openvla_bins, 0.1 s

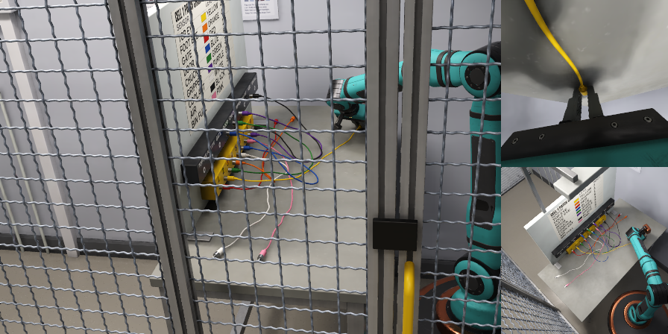R 388 -153 2109, 44 36 82, -83 -18 53, 13. Camera 901, -9 -88 -47

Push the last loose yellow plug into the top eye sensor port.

128 124 126 128 128 128 0
